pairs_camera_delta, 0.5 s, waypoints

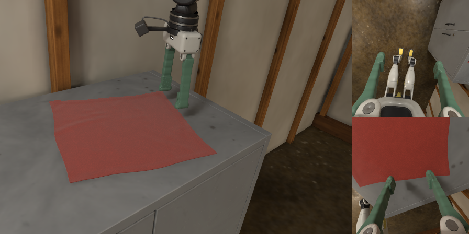R -6 -58 780, -13 86 49, -43 -50 75, 80. L 346 46 269, -12 86 50, -69 -43 58, 124. Camera 1294, 12 -86 -50

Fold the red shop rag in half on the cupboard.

R: position x=-17 y=-22 z=+43 rotation rx=-0.1 ry=+0.7 rz=-0.2 grip=-8 | L: position x=+0 y=+0 z=+0
